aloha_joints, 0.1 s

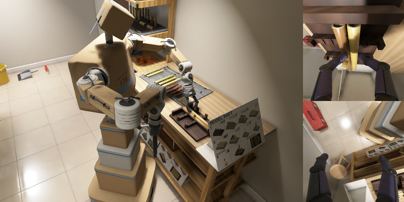R joints 101 41 -103 123 -83 5 60, 316 -276 204, -4 -4 -100, -35 94 -3, 126, tips 0 -74 146, 0 74 147. L joints 76 38 -106 80 -33 0 -3, 501 204 79, 31 -42 -86, 69 71 -10, 28, tips 0 22 146, 0 -22 146. Torso joints 590. Base. Camera 464 -970 1010, -18 78 -60, 97 23 1
[1.329, 0.656, -1.857, 1.388, -0.572, 0.003, -0.044, 0.22, 0.000, 0.022, 0.146, 0.000, -0.022, 0.146, 1.762, 0.714, -1.796, 2.141, -1.456, 0.089, 1.053, 1.00, 0.000, -0.074, 0.146, 0.000, 0.074, 0.147, 0.590, 0.000, 0.000, 0.000]

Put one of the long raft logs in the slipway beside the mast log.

[1.336, 0.663, -1.854, 1.403, -0.580, -0.002, -0.039, 0.23, 0.000, 0.022, 0.146, 0.000, -0.023, 0.147, 1.762, 0.714, -1.796, 2.141, -1.456, 0.089, 1.053, 1.00, 0.000, -0.074, 0.146, 0.000, 0.074, 0.147, 0.590, 0.000, 0.000, 0.000]
